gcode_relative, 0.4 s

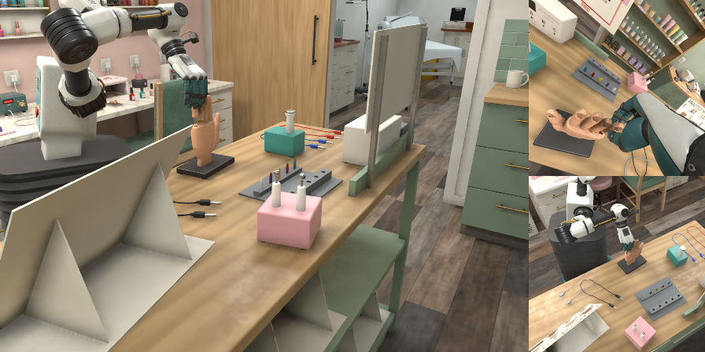R 325 -386 219, -2 3 -100, 39 -92 -4, 10, tips 15 33 124, 21 59 125, 4 59 125, -12 54 121, -28 55 109. Base. Camera -127 -1580 503, 46 80 -38, 87 -50 1

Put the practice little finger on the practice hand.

G91 G1 X2.6 Y0.9 Z-9.0 A0.4 B0.3 C0.4 S0.0
